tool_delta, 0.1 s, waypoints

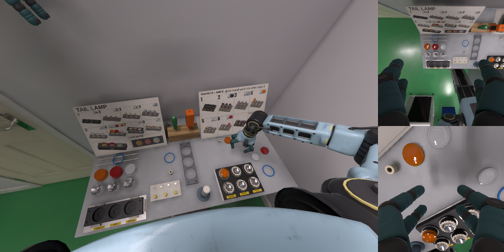R 279 627 317, 0 100 -1, 92 0 -39, 50, tips 18 -33 131, 19 33 131, -19 33 131, -19 -33 131. L -360 69 304, 0 100 0, 98 0 18, 112, tips 19 66 131, 19 -66 131, -19 -66 131, -19 66 131. Base. Head -10 54. Camera 716, 0 81 59, 100 0 0

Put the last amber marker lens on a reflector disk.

R557454519500501469501t500500500i500500500m500500500r500500500 L499500499500500500500 B500500500 E502496
